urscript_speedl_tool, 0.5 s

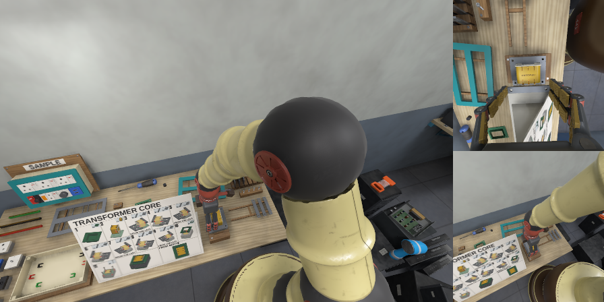R -71 774 317, -6 100 -2, 26 0 -97, 95. Base. Camera 1669, 0 75 66, 100 0 0

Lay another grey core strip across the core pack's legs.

speedl(in_tool([-0.003, 0.001, 0.003, 0.00, 0.00, 0.00]), a=5)
rq_move(78)
set_base([0.000, 0.000, 0.000])
